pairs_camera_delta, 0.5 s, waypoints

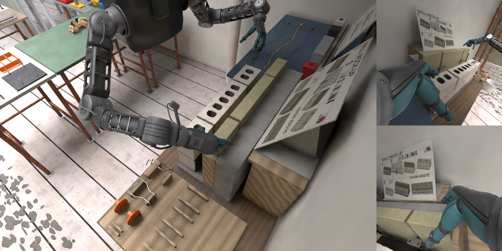R 97 38 722, 50 -5 87, 79 43 -43, 69, tips 15 -12 123, 15 101 125, 6 43 75, -10 39 68. L 318 -426 1134, -56 75 34, -44 -62 65, 96, tips 15 12 123, 21 -106 124, 4 -106 125, -13 -107 122. Base. Camera 1672, -6 -63 -78

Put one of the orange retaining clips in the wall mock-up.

R: position x=-36 y=+6 z=-2 rotation rx=-7.3 ry=-2.3 rz=-4.2 grip=-23 thumb thumb_x=+0 thumb_y=+18 thumb_z=+1 index index_x=+0 index_y=-11 index_z=+0 middle middle_x=+0 middle_y=+1 middle_z=-1 ring ring_x=+0 ring_y=+1 ring_z=-2 | L: thumb thumb_x=+0 thumb_y=+0 thumb_z=+0 index index_x=+0 index_y=+0 index_z=+0 middle middle_x=+0 middle_y=+0 middle_z=+0 | base forward=+0 left=+0 turn_left=+0.0
